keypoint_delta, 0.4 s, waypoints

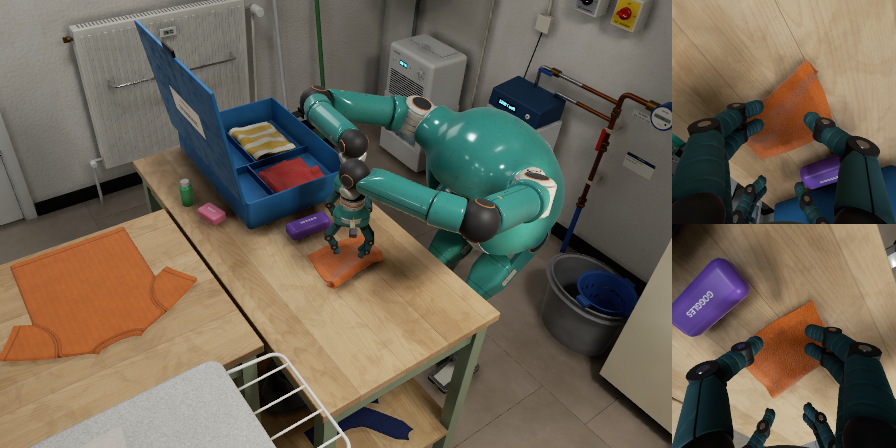R 78 1035 1263, 0 100 0, 100 0 -2, 46, tips 0 -32 145, 12 31 147, -12 31 147. L 77 1032 1130, 1 100 0, -100 1 2, 45, tips 0 31 146, 12 -30 147, -12 -31 147. Base. Camera 1925, 3 64 77, 100 -4 0

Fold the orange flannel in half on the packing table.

R522517503515500528485500474t500503500i500497499m500497500 L460520522512499529488500472t500499500i500501500m500502500 B500500500
